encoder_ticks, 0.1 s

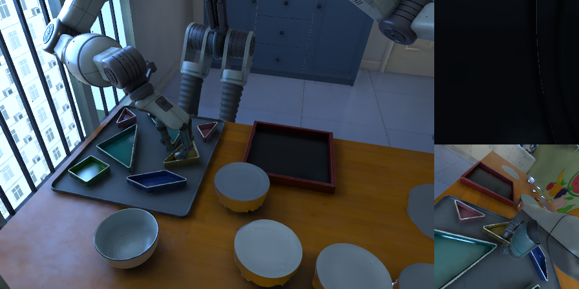R joints 49 27 -61 113 52 -66 -19, 475 107 33, 0 1 -100, 11 99 1, 18, tips 21 39 153, 30 77 154, 6 78 154. L joints 0 55 49 88 91 -100 -69, 400 750 229, 0 0 -100, -64 77 0, 119, tips 21 13 152, 30 -130 154, 6 -130 154. Torso joints 505. Camera 1086 469 596, -74 -29 -62, -38 93 2
2608,2356,1358,3332,2636,1293,1830,18,21,39,153,30,77,154,6,78,154,2051,2677,2601,3047,3082,912,1260,119,21,13,152,30,-130,154,6,-130,154,505

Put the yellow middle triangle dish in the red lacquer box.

2606,2356,1357,3328,2635,1297,1827,18,21,39,153,30,77,154,6,78,154,2051,2677,2601,3046,3082,912,1260,119,21,13,152,30,-130,154,6,-130,154,505
